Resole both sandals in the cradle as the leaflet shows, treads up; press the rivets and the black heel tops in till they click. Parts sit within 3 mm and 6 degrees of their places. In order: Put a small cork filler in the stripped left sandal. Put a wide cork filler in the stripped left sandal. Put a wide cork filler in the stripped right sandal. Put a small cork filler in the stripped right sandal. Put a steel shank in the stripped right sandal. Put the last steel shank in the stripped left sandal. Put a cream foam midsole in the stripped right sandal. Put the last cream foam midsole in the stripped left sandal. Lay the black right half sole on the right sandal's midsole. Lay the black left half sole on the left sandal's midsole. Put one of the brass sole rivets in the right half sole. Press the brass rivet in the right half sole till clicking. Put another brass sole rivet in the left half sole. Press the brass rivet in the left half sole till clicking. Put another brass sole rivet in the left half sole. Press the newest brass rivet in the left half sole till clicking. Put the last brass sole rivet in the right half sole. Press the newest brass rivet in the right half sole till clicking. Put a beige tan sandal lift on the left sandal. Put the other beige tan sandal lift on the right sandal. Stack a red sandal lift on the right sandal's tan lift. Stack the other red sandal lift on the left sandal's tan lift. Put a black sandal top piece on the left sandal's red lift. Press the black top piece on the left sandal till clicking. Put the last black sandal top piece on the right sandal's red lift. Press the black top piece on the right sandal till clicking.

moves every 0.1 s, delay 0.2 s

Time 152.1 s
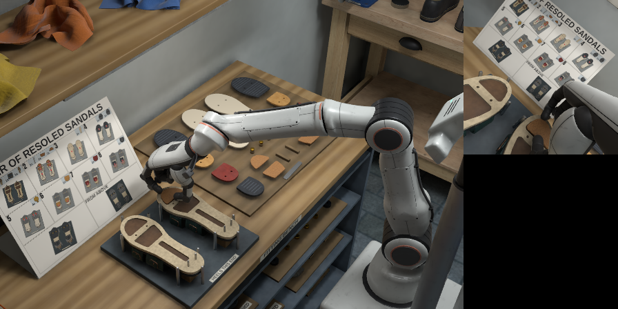C541 R462809564500600499411501545021t524537655i524595657m509564589r486560580l469560572e590719529

Rt500499500i500501500r500499500
Rt500498500r500499500
Rt500497500i500503500
Ri500504500m500499505r500499503l501498503
Rm500498510r500499505l500498504
Rm500497511r500499505l501497508
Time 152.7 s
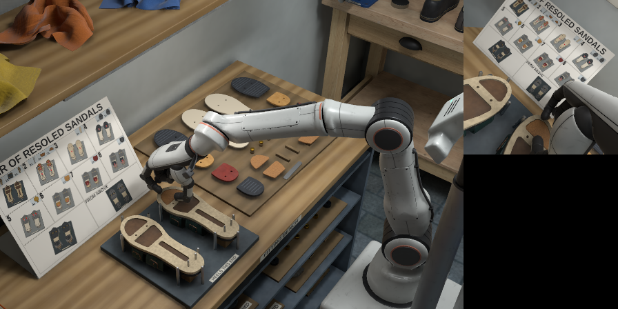C541 R462809564500600499411501545023t524536655i524596657m509564589r486560580l469560572e590719529

R502498500m500499510r500499509l500499505
R505490503m500500507l500500504
R511482508500501500500r499499506l500500502
R525484518l501500502
R538492528500502500500r500500502l501500502
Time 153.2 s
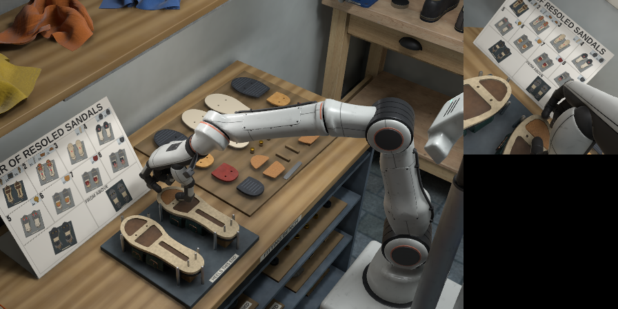C541 R463808564500600499411501545025t524534655i524599657m509561603r486558590l469557580e591719529

R543498533500503500500l501500502
R544501534500503499500m500500501r500500501
R544503533500503499500l500499501
R544504533500503499500l500499501
R544505533500503499500
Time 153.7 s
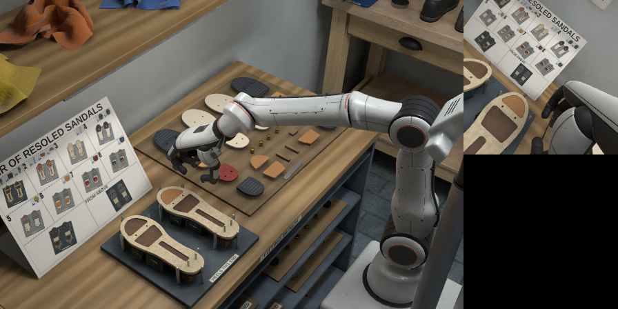C541 R481804578500600499413500549025t524534655i524599657m509562605r486557593l470557583e604716527

R543506533501503499500
R542506533501503499500l501500501
R543506533500503499500
R544506533500503499500
R544506533501503498500
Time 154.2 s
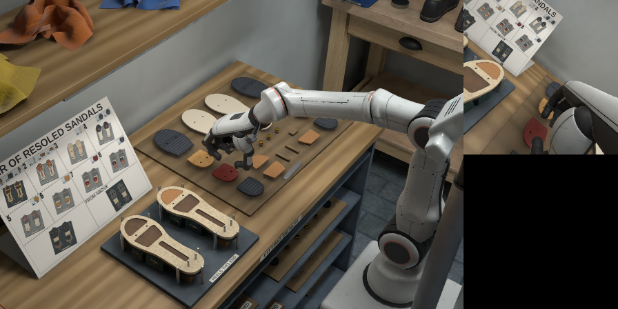C541 R505808596499600499416500554025t524534655i524599657m509562606r486557594l470556584e614715523

R544506533501503498500
R544506533501503499500
R543507533501503499500
R543507533500503499500
R543507533500503499500
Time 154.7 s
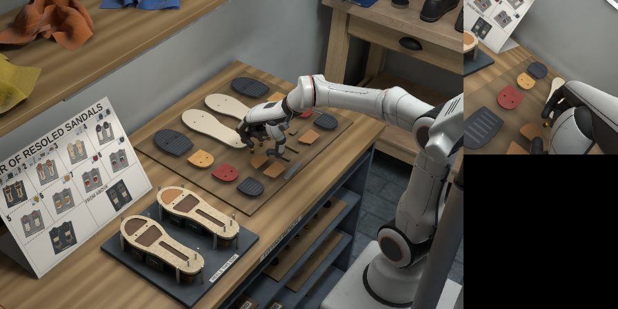C541 R529811614500600499419500558025t524534655i524599657m509562606r486557594l470556585e616715520

R543506533501503499500
R543507532501503498500
R542506532501503498500
R538506529
R532506524500501499500
